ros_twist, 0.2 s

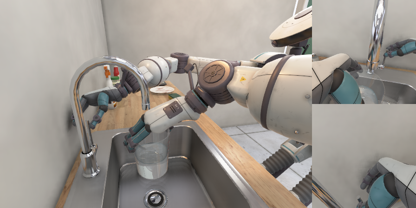R 991 52 144, 31 79 -53, 93 -37 1, 34, tips 20 28 154, 30 83 155, 6 83 155. L 782 147 122, 24 -50 -83, -91 -42 0, 119, tips 21 13 152, 29 -132 152, 5 -124 156. Camera 827 574 393, -14 -92 -36, -99 17 -3

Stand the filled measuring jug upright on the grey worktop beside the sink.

right_twist: {linear: {x: -0.019, y: 0.011, z: -0.005}, angular: {x: 0.02, y: 0.04, z: -0.05}}
right_gripper: {position: 0.017}
right_thumb: {thumb_x: 0.006, thumb_y: 0.008, thumb_z: -0.006}
right_index: {index_x: 0.000, index_y: 0.000, index_z: 0.000}
right_middle: {middle_x: 0.000, middle_y: 0.000, middle_z: 0.000}
left_twist: {linear: {x: -0.043, y: 0.010, z: 0.009}, angular: {x: 0.00, y: 0.00, z: 0.00}}
left_gripper: {position: 0.106}
left_thumb: {thumb_x: 0.000, thumb_y: 0.000, thumb_z: 0.000}
left_index: {index_x: 0.000, index_y: 0.000, index_z: 0.000}
left_middle: {middle_x: 0.000, middle_y: 0.000, middle_z: 0.000}
